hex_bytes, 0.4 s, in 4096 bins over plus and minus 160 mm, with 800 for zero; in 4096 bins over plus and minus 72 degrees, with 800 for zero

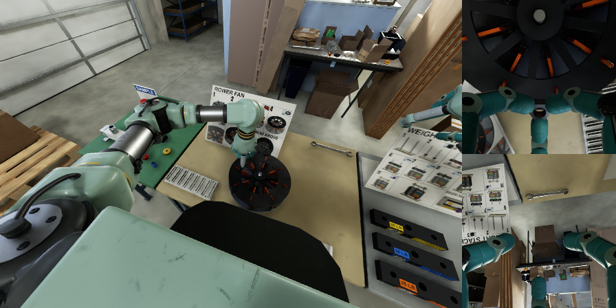R 458 237 274, 28 82 50, -50 -32 80, 60, tips 0 -38 146, 33 19 146, -33 19 146. L 50 526 373, 0 100 0, -14 0 -99, 14, tips 0 16 132, 13 -7 132, -13 -7 132. Base. Head 19 52. Camera 675, 0 79 61, 100 0 0

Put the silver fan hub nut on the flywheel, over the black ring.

7FB7F9803800800800925800800800800800800800800800ADE9EB7EB8087FD6EDFFF800800800800800800800800800800800800800800
